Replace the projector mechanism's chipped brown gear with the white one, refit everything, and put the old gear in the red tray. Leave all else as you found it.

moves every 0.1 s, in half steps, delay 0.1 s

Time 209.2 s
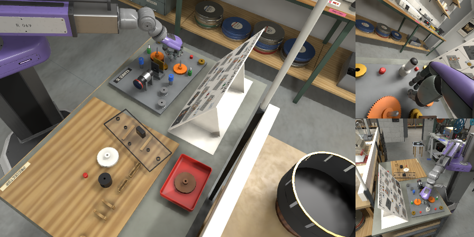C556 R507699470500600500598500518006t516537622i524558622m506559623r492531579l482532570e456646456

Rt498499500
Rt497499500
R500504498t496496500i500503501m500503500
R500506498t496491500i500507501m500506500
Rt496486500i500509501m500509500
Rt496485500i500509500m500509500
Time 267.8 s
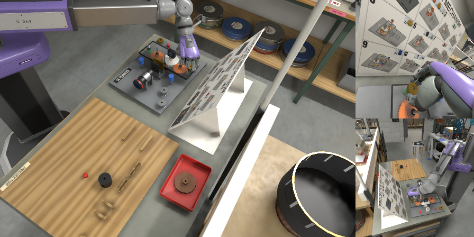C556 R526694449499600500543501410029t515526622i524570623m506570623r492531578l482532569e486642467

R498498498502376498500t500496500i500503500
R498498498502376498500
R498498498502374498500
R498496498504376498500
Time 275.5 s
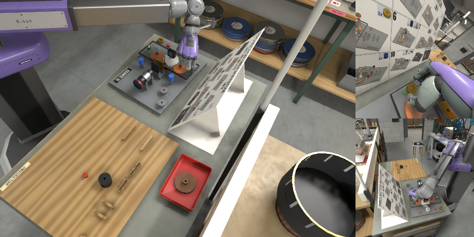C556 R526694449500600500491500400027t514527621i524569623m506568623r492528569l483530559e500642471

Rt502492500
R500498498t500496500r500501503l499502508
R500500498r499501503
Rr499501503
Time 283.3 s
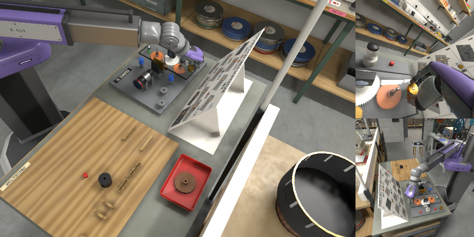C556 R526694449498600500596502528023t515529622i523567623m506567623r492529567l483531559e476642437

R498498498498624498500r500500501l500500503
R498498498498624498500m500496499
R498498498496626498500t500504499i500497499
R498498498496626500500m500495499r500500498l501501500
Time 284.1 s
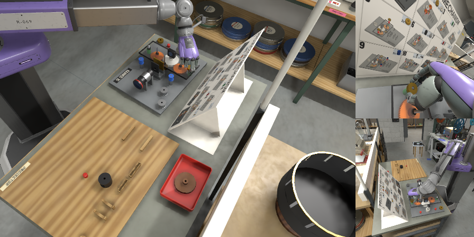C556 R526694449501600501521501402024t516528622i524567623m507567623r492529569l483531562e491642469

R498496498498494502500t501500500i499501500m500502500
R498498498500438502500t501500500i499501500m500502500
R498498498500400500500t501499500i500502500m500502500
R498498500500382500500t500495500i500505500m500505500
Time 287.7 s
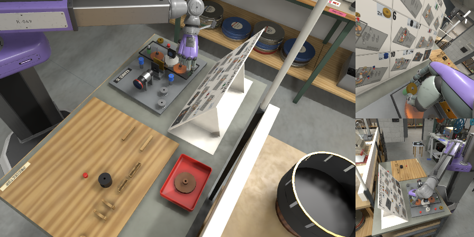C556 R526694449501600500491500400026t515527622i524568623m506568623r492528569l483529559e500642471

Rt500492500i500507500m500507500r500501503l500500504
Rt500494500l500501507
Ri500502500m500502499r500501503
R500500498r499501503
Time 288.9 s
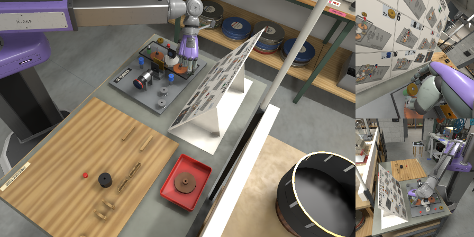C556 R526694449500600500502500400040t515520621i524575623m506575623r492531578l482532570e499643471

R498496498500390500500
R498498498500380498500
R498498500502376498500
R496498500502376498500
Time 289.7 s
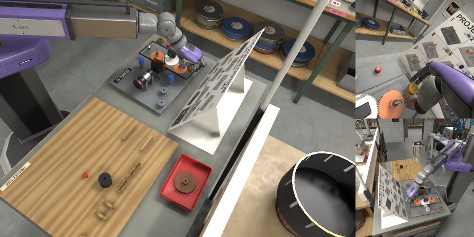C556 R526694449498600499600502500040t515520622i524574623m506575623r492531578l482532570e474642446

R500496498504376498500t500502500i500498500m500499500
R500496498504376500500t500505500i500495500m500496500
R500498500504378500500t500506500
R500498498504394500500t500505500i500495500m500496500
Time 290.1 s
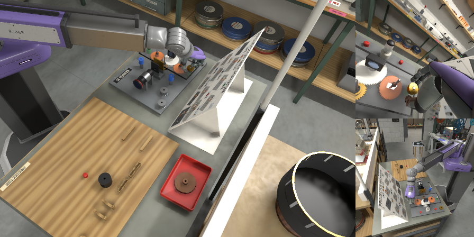C556 R526694449500600498567502574034t515523622i524571623m506573623r492531578l482532570e482642429

R500498498504420500500t500505500i500496500m500496500
R498496498504476502500m500496500
R498496498502536502500t500502499m500499500
R496498498500584502500t500510497i499495499m500497499r500500498l501500499
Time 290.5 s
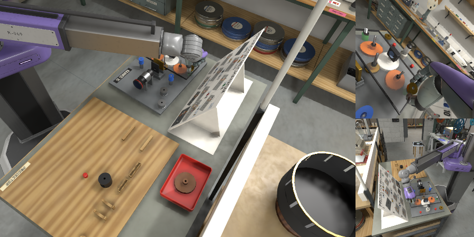C556 R526694449500600500535500594025t515527622i524567623m506568623r492531578l482532570e495643423

R498498500500610500500t502517494i498490498m500493498r500499496l501499496
R498496502500622500500t503520492i498488497m500491496l502499496
R498496500500624498500r500499496l502499496
R498496500500624498500t503519493i498488497m499491497r500499496l502500496
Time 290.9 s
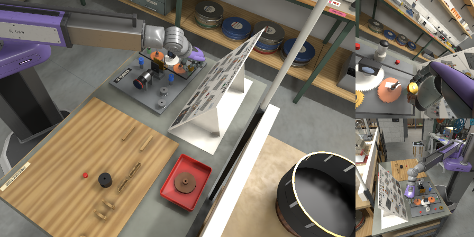C556 R526695449498600500588501547021t515530621i524566623m507567622r492530575l483531566e480643430

R498496500498624498500r500499496l501499496
R500496500498624498500t503520493m499490497r500499496l501499496
R500496498496624498500t503519493r500499496l500499496
R500496498496626498500t503518494i498489497m500492497r500499496
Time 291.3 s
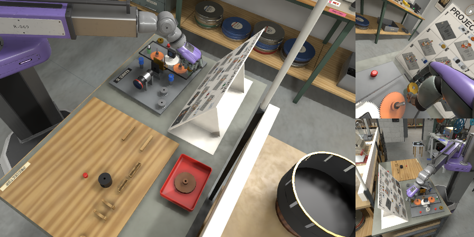C556 R526695449499600501594502467021t515530621i524566623m506566622r492529571l484530561e473642448

R500496498496624498500t502516495i498490498m500493498r500499496l500501498
R500496498498626500500t501515495i499491498m500494498r500499496
R498496498498622500500t501511497i499493499m500496499
R498496498498608502500t500504499i500498500m500499500r500500501l500500501
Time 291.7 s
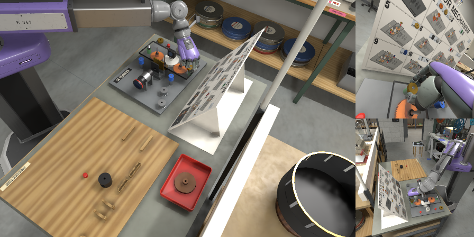C556 R526695449500600501539501408022t515529622i524565623m506566622r492528567l483531558e484643465

R498496498498580502500t500501500i500501500m500501500l500499501
R500496498498522502500t500500499
R500498498498464502500t501500499i499501499m500501499
R500498500500416502500i499502500m500501500
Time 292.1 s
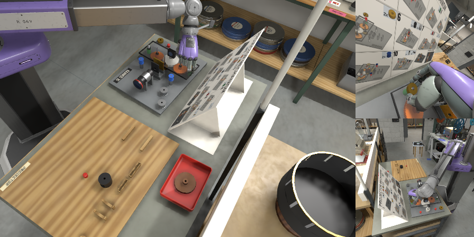C556 R526694449500600500503500400025t515527622i524567623m506567622r492528568l483530559e498642471

R498498500500390500500t500499500i500504500m500503500
R496498500500376498500t499493500i500507500m500507500r500501502l500500502
R496498498500376498500i500506500m500506500r500500503l500501508
R498498498502374498500r499503506
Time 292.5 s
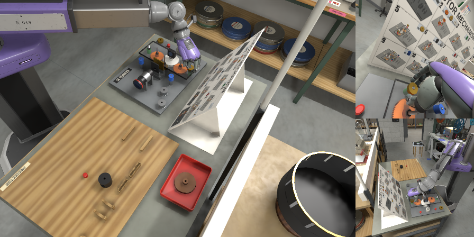C556 R526695449499600500568501426034t516523622i524572623m506572622r492528569l483530560e482642464

R500498496502376498500t500499500m500501501r499502505
R498498496502376498500t498497501i500501500m500501501r499502505
R498496496502378498500l500501503
R500496498504376498500
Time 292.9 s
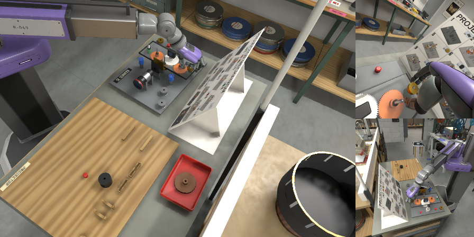C556 R526695449498600499600502501040t515520622i524575623m506575623r491531576l483531566e473642446

R500496498504376498500t500502500i500499500m500498500l499502504
R502498498504374498500t500506500i500496500m500495500
R500498498504378500500m500495500
R502496498504394500500t500505500i500496500m500495500
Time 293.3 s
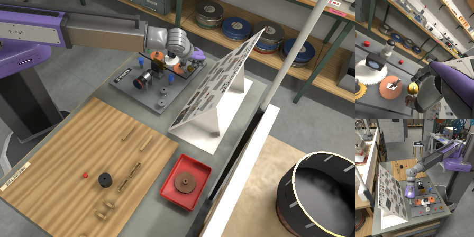C556 R526695449500600498567501574034t515523622i524573623m506572623r491531578l482532570e482643429

R500494498504414500500t500505500i500496500m500495500
R500494498502450500500i500496500
Rt500500499i500499500m500499500
Rt500507497i499498499m500496498r500500498l501500499
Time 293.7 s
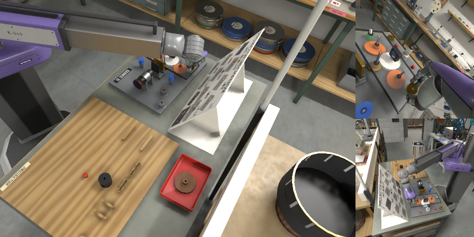C556 R526694449501600500525500597025t515528622i524568623m506567623r491531578l482532570e497643423

R498498500t501513496i499495499m500493497r500499496l502499496
Rt501514496i499494499m500492497
Rt501514496i499493499r500499496l502499496
Rm500492498r500499496l501499496
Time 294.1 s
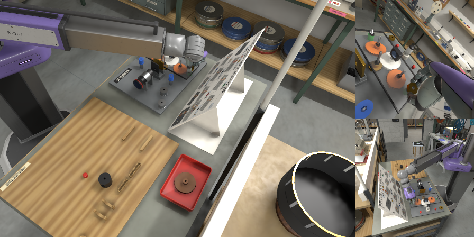C556 R526694449500600500524500597022t515530621i523568623m506567623r491530575l483531566e498643422

R496496502500498500500r500499496l501499496
Rr500499496l501499496
Rr500499496l501500496
Rm500492497r500499496
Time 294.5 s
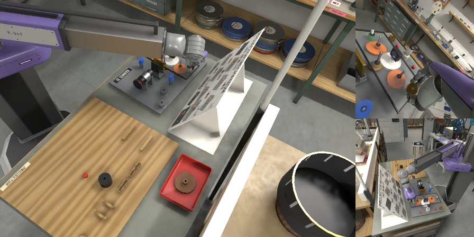C556 R526694449500600500524500597022t515530621i523567623m506566623r491529571l484530561e498643423

Rt502515495i500493499r500499496
Rt502516495r500500496l500501498
R498496500500516500500t501515495r500500496
R496496500500542500500t501513496i499495499m500493497
R496498502500572500500t501511497i499496499m500494498r500500497
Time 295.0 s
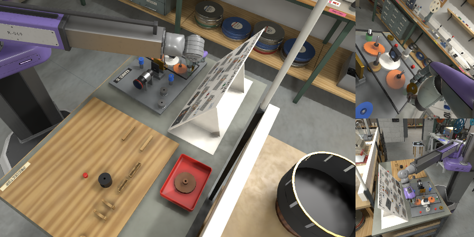C556 R526694449500600500530500595022t515530621i524567623m506566623r492528566l483531557e497643423

R496498502500600500500t502509497i499497499m500495498
R496498502500616498500
R496498502500622498500t503510497r500501498
R496498502500622498500t504514496i499494499m500493498
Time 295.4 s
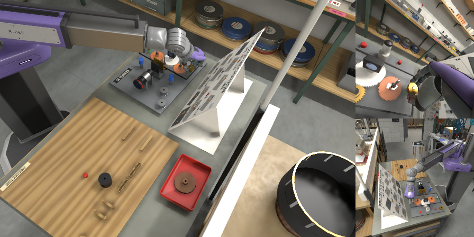C556 R526694449499600500583501556022t514530621i524567623m506566623r492528565l483531556e482642429

R498498502498624498500t504518493i499492498m499490496
R498498502498624498500t504519493i499491498m499489496r500500498
R498498502498624498500t504518494
R500498500498624498500
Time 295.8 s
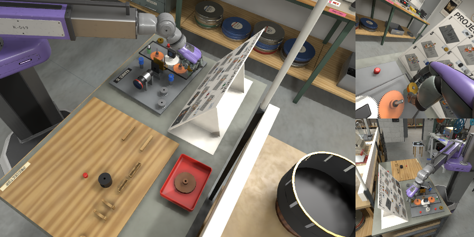C556 R526695449499600501597502477021t514531621i524567622m505566623r492529565l483531556e473642446

R500496500496626498500
R500496498496624500500t504517494i498491498m500491497
R498498498498626500500t504516494i498492498m500492497
R498496500498614500500t502508498i499496500m500496499r500500499
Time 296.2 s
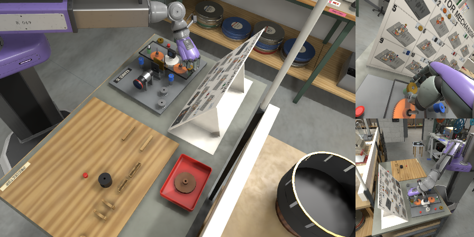C556 R526694449500600501549501413021t515530621i524567622m505565622r492529564l483531556e482642464

R500496498498598502500t499500500i501500500m500501500r500500501l500500501
R500496498498554502500t499500500i501500500r499500500l500500499
R498498498498494502500t499500500i500501500m500501500r500500499l501500500
R498498500498436502500t501500500m500501500r500500499l501500500
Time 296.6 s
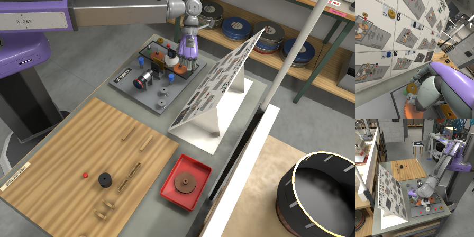C556 R526694449501600500499500400024t514528622i525568623m505566623r492529565l483531556e498642471

R498500500500400502500i500502500m500502500l500500501
R498498500500384500500t501495499i500505500m500506500r500500501
R496498500500378498500t500491500i500508500m500508500r500500503l500500506
R496498498502374498500t500492500i500506500m501506500r499502509l500500510
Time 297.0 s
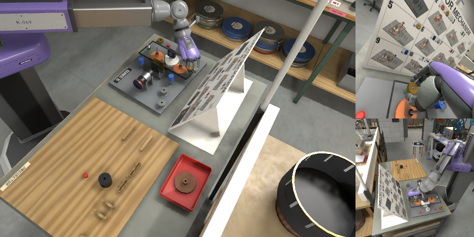C556 R526694450499600500560501420031t515525622i524572623m505571623r492529566l483531556e484643466

R498498498502376498500t500496500i500502500l500499508
R498498496502376498500r499501506l499501505
R496498496502374498500t496495501i499499500r500501503l499501504
R498498496502374498500r500501503l500502504
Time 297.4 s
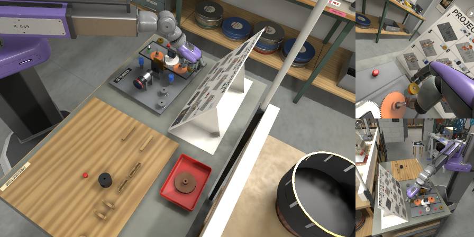C556 R526695450498600499599502490040t516521622i524576623m506575623r491530575l482531566e473642449

R502498496504374498500t500500501
R502496496504376498500t500504500i500497500m500497500l500501503
R500494496504376500500t501506500i500495500m500495500
R500494498504386500500t500506499l500500502
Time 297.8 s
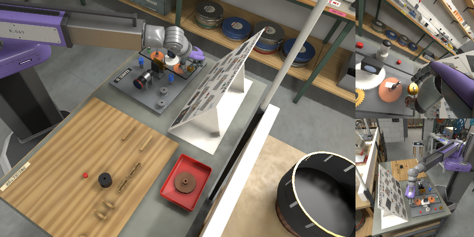C556 R526695449500600498574501567037t515521622i523574623m506574623r491532578l482533569e480643431

R500496498504404502500t500505500i500495500m500495500
R500498498t500504500i500495500m500495500
R498498498502508502500t500501500i500499500m500499500
R498498500500562500500t501509497i500496499m500496498r500499498l501500499
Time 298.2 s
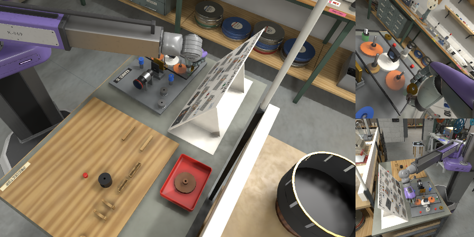C556 R526694449500600500532500595026t515527622i523567623m506567623r491532578l482532570e495643423

R498498500500598500500t502517494i499493498m500492497r500499496l501499496
R498498502500616500500t502521492i499489498m499489496l502499496
R498496502500624498500i499491498r500499496l502499496
R498496502500624498500i499491498m499489496r500499496l502500496
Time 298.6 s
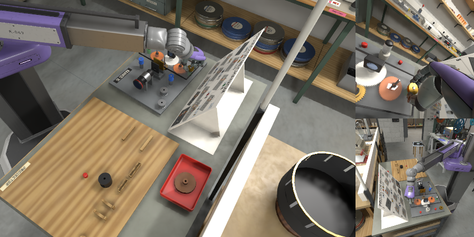C556 R526695449499600500583501556021t515530621i524565623m506567622r491531575l483531566e482643429

R498496500500624498500r500499496l501499496
R500498500498624498500t503519493m500488496r500499496l501499496
R498498500496624498500i498491498r500499496l500499496
R498498500496626498500
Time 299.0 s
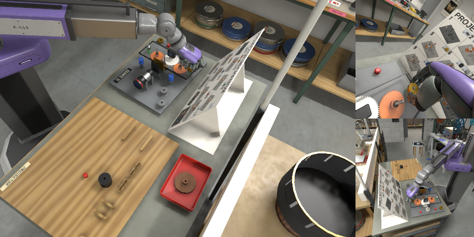C556 R526695450499600501597501477021t514530621i524565622m506567622r492529571l484530561e473642446

R500498498498624498500t504518494r500499496
R500498498498624500500t504516495m500488496r500500496l500501498
R498498496498626502500t505515495i498492498m500489496r500500496
R496498498498614502500t504508498i499496499m500495498r500500499l501500500
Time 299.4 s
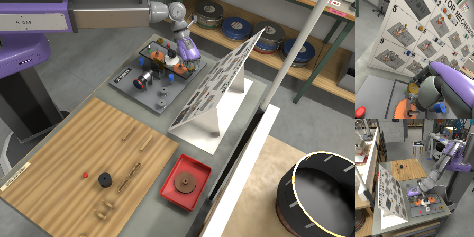C556 R526695450500600501549501413021t511530621i524566623m506566622r492529567l483530557e482643464

R498496500498598502500t502500500i501500500m500502500r500500502l500499501
R498496500498568502500m499503500
R500498502498534502500t505499500i499500500l500500501
R500498500t504500500i499500500m500503501
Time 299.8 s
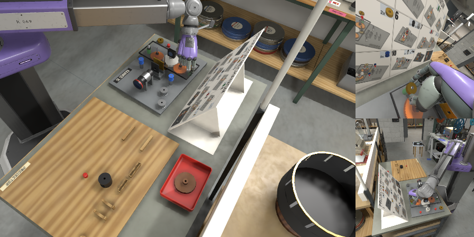C556 R526694449501600500493500400024t510528621i525567623m506568622r492529568l483530558e498643471

Rt502500500i499501500
Rt501495500i500504500m500505501r500500501l500500501
Rt502491500i500508500m500506500r500501503l500499504
Ri500506500l499501508
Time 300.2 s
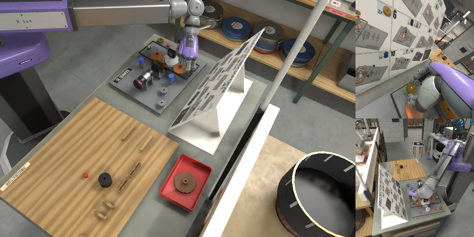C556 R526694449500600500491500400030t513526621i524570623m506572623r492529569l483530559e500643472

Rt502496501r500501503l500501506
R500500498r500501503l500501504
Rr500501503l500501502
Rr499501503l500501502
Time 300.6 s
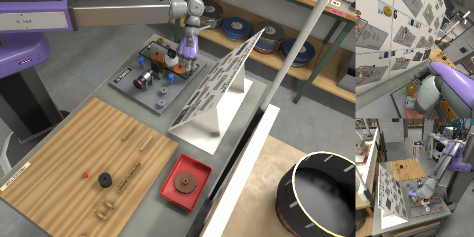C556 R526695449500600500491500400041t515520622i524575623m506575623r492530574l482530565e500643472

Rr499501503l500501502
Rl500501502
R498496498500496500500r500500502l500501502
R498498498500472500500l500501502
R498498498500444500500l500501502
